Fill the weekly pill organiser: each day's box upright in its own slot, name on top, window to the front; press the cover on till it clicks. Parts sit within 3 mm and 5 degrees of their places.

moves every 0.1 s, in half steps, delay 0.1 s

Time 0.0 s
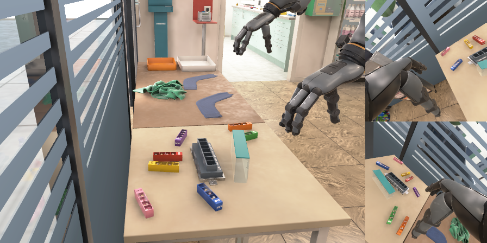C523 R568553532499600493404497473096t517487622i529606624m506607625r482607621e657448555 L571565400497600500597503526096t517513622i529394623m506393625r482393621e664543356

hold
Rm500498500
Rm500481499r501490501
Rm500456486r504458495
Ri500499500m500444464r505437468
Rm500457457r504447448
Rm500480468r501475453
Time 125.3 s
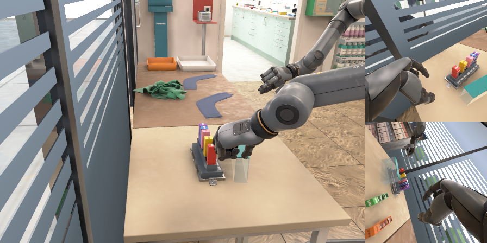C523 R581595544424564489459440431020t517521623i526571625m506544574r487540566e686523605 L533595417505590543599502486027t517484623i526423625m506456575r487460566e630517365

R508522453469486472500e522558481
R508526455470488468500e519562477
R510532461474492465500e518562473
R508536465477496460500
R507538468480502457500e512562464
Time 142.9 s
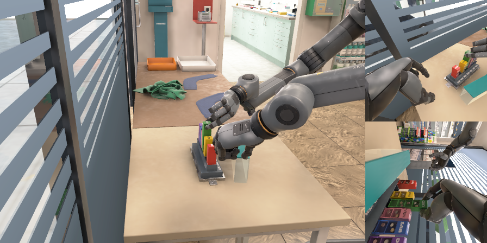C523 R521602478421557479504471404006t516530623i525562624m506545563r486543556e630568557 L533595417505590543599502486027t517484623i526423625m506456575r487460566e630517365

hold
hold
R502500502
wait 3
R500502500
R500504500
R500504500
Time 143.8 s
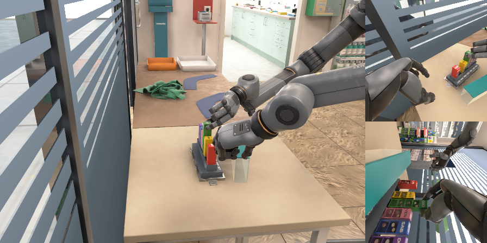C523 R521603478421557479504471404006t516530623i525562624m506545563r486543556e630568557 L533595417505590543599502486027t517484623i526423625m506456575r487460566e630517365

R500504500
R500504500
R502506500
R502508500
R500508500
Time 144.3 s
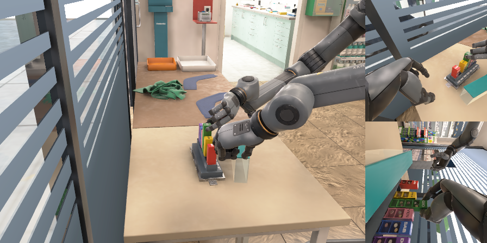C523 R521604478421557479504471404006t516530623i525562624m506545563r486543556e631569556 L533595417505590543599502486027t517484623i526423625m506456575r487460566e630517365

R500508500
R500508500
R500508502
R500506502
R502504500t504514496
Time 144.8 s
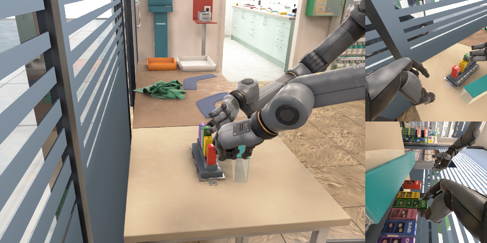C523 R521606478421557479504471404006t516530623i525562624m506545563r486543556e632570554 L533595416505590543599502486027t517484623i526423625m506456575r487460566e630517365

hold
hold
R500500500t504513497i499486495
Rt501506499i499494498
Rt499500500i500501500
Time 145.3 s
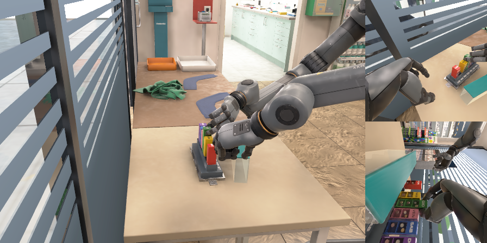C523 R521607478421557479504471404007t517530623i525562624m506545563r486543556e632570554 L533595417505590543599502486027t517484623i526423625m506456575r487460566e630517365

Rt500499500
Rt500499500i500502500
Rt501498500i500502500
Rt500496500i500504500
Rt501493500i501506500m500499505r500499504
